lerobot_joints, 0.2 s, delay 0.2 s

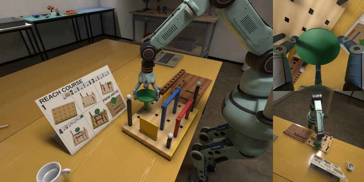R joints -32 34 95 -6 44 39, 428 287 873, 0 1 -100, 100 -3 0, 113, tips 0 -67 147, 56 31 147, -55 31 147. Torso joints 248. Base. Camera 90 865 1373, 47 -67 -58, -82 -57 -1
{"j1.pos": -32.4, "j2.pos": 33.6, "j3.pos": 94.9, "j4.pos": -6.4, "j5.pos": 43.9, "j6.pos": 38.6, "grip.pos": 80, "thumb_x.pos": 0.0, "thumb_y.pos": -67.0, "thumb_z.pos": 147.4, "index_x.pos": 56.2, "index_y.pos": 30.9, "index_z.pos": 146.9, "middle_x.pos": -55.2, "middle_y.pos": 30.6, "middle_z.pos": 147.1, "t1.pos": 248.0, "forward.pos": 0.0, "left.pos": 0.0, "turn_left.pos": 0.0}

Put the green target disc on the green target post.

{"j1.pos": -32.4, "j2.pos": 33.6, "j3.pos": 94.9, "j4.pos": -6.4, "j5.pos": 43.9, "j6.pos": 38.6, "grip.pos": 82, "thumb_x.pos": 0.0, "thumb_y.pos": -69.3, "thumb_z.pos": 147.4, "index_x.pos": 58.5, "index_y.pos": 32.5, "index_z.pos": 147.0, "middle_x.pos": -57.3, "middle_y.pos": 32.1, "middle_z.pos": 147.0, "t1.pos": 247.9, "forward.pos": -0.2, "left.pos": 0.0, "turn_left.pos": 0.0}
